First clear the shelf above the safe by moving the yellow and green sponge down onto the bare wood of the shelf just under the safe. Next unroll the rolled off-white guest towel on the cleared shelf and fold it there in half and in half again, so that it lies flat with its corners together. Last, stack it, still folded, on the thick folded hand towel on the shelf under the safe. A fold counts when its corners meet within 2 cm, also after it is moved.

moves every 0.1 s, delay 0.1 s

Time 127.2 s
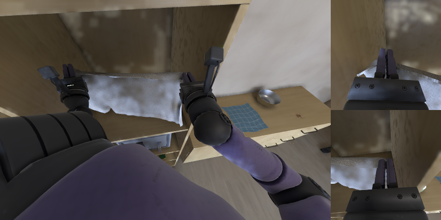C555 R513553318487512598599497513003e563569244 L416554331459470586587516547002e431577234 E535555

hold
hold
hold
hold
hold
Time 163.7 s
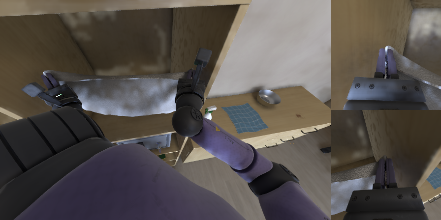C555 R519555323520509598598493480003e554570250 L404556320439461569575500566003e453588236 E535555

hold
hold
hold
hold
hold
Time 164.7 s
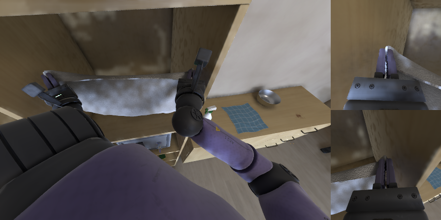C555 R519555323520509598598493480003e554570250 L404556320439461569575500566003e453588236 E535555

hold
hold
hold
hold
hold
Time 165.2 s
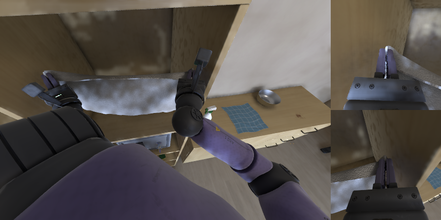C555 R519555323520509598598493480003e554570250 L404556320439461569575500566003e453588236 E535555

R501502494499498500500 L501502494499499501500
R502504490497496500500 L502504490497499502500
R503505488497495500500 L502504488496499502500
R503505488497494500500 L502505489496499501500
R503506489497494500500 L502505490496499501500e499496490
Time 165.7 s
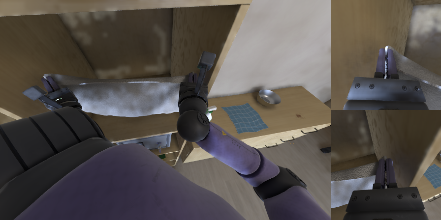C555 R519556320515512598599493486003e558571247 L404557317439463570574504567003e454588233 E535555

R502506490498494500500 L501505490496498502500e496495489
R501506490497494500500 L501506490496498502500e497494489
R501505490497495500500 L501505491496499501500e498495490
R502502493499497500500 L501502494e499497494
hold
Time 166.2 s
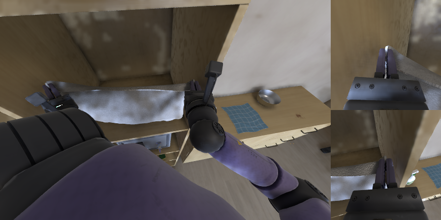C555 R520560315504517598600492497003e564571242 L405560313438467571572511568003e454585227 E535555

L500500498
hold
hold
hold
hold
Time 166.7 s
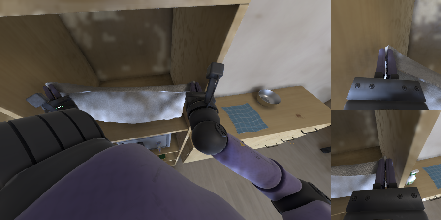C555 R520560315503517598600492498003e564571242 L405561313438467571572512568003e454584226 E535555

hold
hold
L500499498
hold
hold
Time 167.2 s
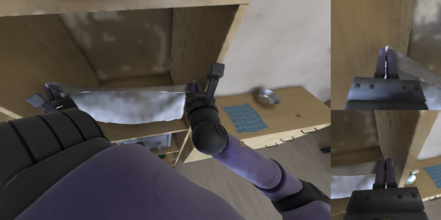C555 R520560315503517598600493498003e564571242 L405561313438467571572512568003e454584226 E535555

hold
hold
hold
hold
hold
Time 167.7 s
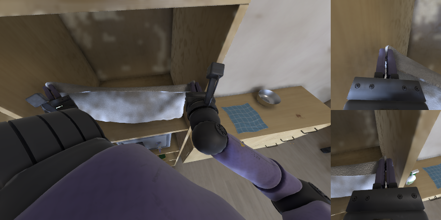C555 R520560315503517598600492498003e564571242 L405561313438467571572512568003e454584226 E535555

hold
hold
hold
hold
hold
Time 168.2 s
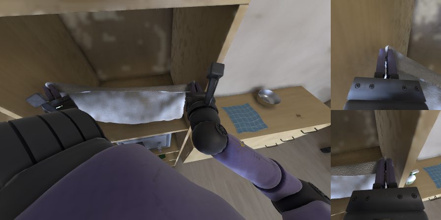C555 R520560315503517598600492498003e564571242 L405561313438467571572512568003e454584226 E535555

hold
hold
hold
hold
hold
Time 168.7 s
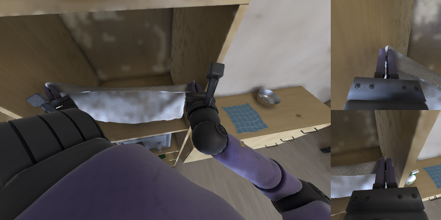C555 R520560315503517598600492498003e564571242 L405561313438467571572512568003e454584226 E535555

hold
hold
R501513493497500501500 L500512493496500496500
R502527489493500501500 L501525488492501491500
R503532487492501501500 L501529486492502489500
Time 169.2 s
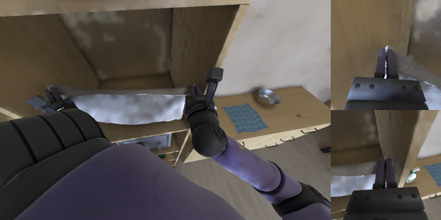C555 R520564313503521598600493498003e565572240 L405565311437473573573511567003e454584225 E535555

R503532487492501502500 L501529486492502489500
R502531488492501502500 L501529487491501489500
R501530489492500501500 L501529487491499489500e490486485
R502529490492500501500 L501527486491497489500e488485486
R502527489493500502500 L501526484491496490500e492487488
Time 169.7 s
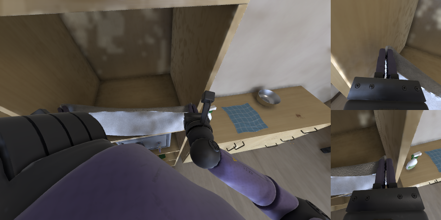C555 R521582308504535593600496498003e565577234 L406581305435499576576506565003e454577216 E535555

R502526489493499502500 L501525483491495491500e497491491
R502525489493499501500 L502524482491493491500e500494494
R503523489493499501500 L503523482490491491500
R503522490493498501500 L503522481490490491500e499496497
R502522490492498501500 L502521480491489492500e496497498
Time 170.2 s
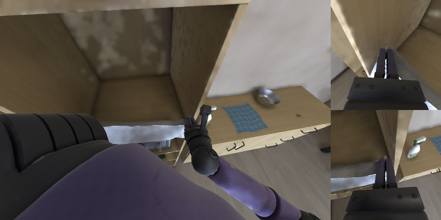C555 R523596303501548588600498500003e566579228 L407595296428525565568505573003e452572212 E535555

R502521490493499501500 L502521480491488492500e499499499
R501520490493498501500 L503521479491489491500e502500500
R502519489493498501500 L503521478491490491500e499498499
R502519488493499501500 L502520477491490491500e495496498
R502518488494499500500 L501519476492491491500e497497498
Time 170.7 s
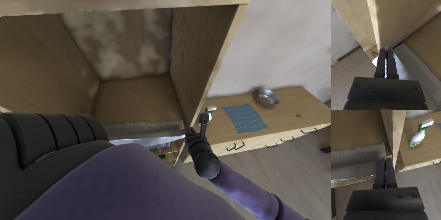C555 R524608298498560580600500503003e568579225 L409607285423546543553509584003e452571211 E535555

R502518488494499500500 L502520475493491491500e501498497
R502516488494499500500 L502519477493491492500e503499498
R501509492 L501511486496495495500
hold
L500500498
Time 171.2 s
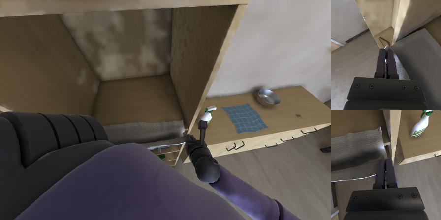C555 R525616294497567575600500504003e568579222 L410616276425561527543512589003e452570210 E535555

hold
hold
hold
L499499499
R500500500 L498499500
hold
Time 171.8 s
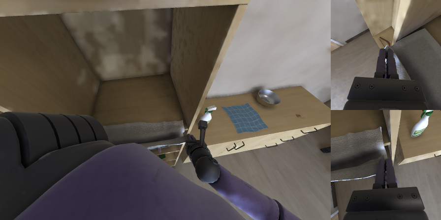C555 R525616294497567575600500504003e568579222 L410616275425561528543512589003e452570210 E535555

R499499499
hold
hold
hold
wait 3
R501512498499500500500 L501512498496499497500
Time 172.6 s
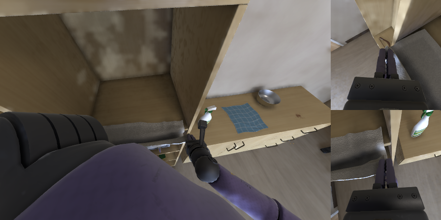C555 R524616294497567575600500504003e568579222 L409616276425560528543512589003e452570210 E535555

R501524497498500500500 L502525498493499495500
R500527497498500500500 L502528498492499494500
R500527497498499499500 L502528497491499494500
R501527497498499499500 L502528497492499494500
R501527497498500500500 L502528498492499493500
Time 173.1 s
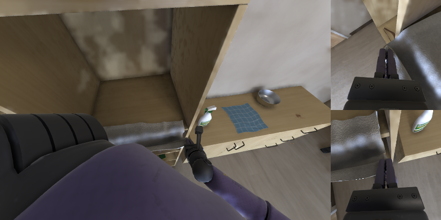C555 R525629293497569572600500505003e565581221 L410630275431570518543520588003e449574215 E535555

R501527497498500500500 L503528497492499493500
R501525497498500500500 L503525497493499494500
R500515497 L501514498496500497500
L500504498498500499500
hold
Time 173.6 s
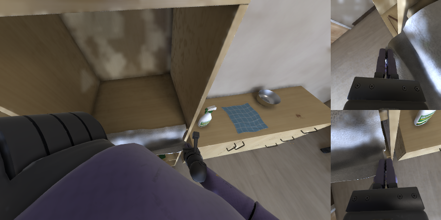C555 R525641292497571570600500504003e561584221 L411642275438578508544526586003e446578221 E535555

R501499498
hold
hold
hold
L500499499
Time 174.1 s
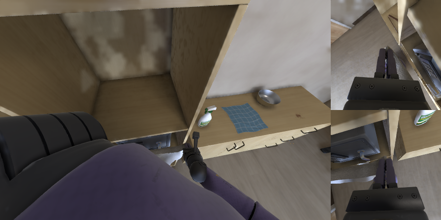C555 R525641293497571570600500504003e561584222 L411642275438578508544526586003e446579222 E535555

hold
hold
hold
hold
hold
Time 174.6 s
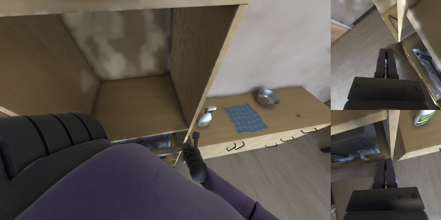C555 R525641293497571570600500504003e561584222 L411642275438578508544526586003e446579222 E535555

hold
hold
hold
hold
hold
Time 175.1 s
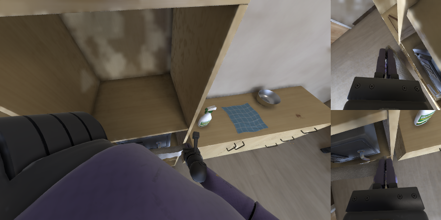C555 R525641293497571570600500504003e561584222 L411642275438578508544526586003e446579222 E535555

hold
hold
hold
hold
hold
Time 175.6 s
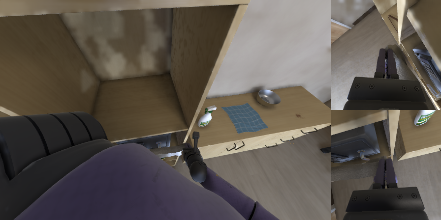C555 R525641293497571570600500504003e561584222 L411642275438578508544526586003e446579222 E535555

hold
hold
hold
hold
hold
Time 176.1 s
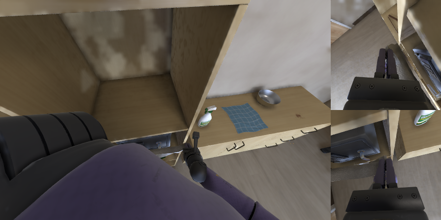C555 R525641293497571570600500504003e561584222 L411642275438578508544526586003e446579222 E535555

hold
hold
hold
hold
hold
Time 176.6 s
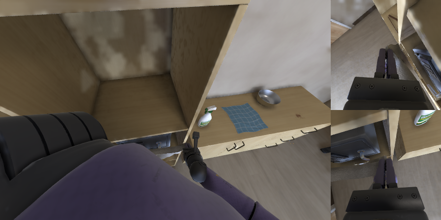C555 R525641293497571570600500504003e561584222 L411642275438578508544526586003e446579222 E535555

hold
hold
R500482502502500500500 L500482500503500503500
R499466506504501501500 L500465503506499506500
R499462508505501500500 L500461504506499507500e506494489
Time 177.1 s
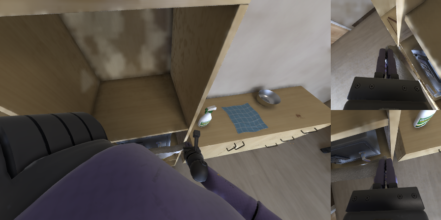C555 R525636294497570571600500504003e562584222 L411636275436576510544525586003e446578220 E535555

R499462509506501499500 L499462505507500508500
R499465512506502499500 L498465508508500509500
R497469515506503498500 L497469512508502510500
R496473518507504497500 L497473516509504511500
R495477521507505496500 L497476519510505512500
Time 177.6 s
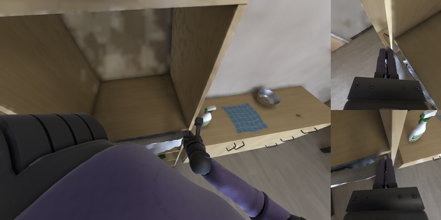C555 R524619300501563578600498500003e564581226 L410619280426565520541520589003e448575216 E535555

R495479522507505495500 L496478520510507512500
R495479523508505495500 L496479522510508512500
R495479523508505495500 L496479522510508512500
R495478523509505496500 L497479522510508512500
R496478522509505497500 L497478522510509510500
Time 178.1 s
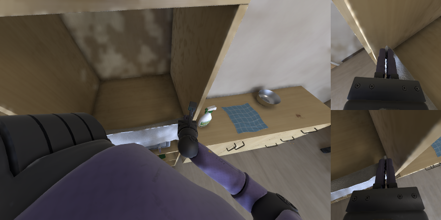C555 R521606315515549586599489489003e556581235 L408605294418539542550513586003e447576218 E535555

R496478522509504497500 L497477522510510509500
R496477522510504498500 L497477522510509509500
R496477521510503499500 L497477522510509508500
R496477519509502498500 L497478520509509506500
R497477517509502498500 L497478518508507506500
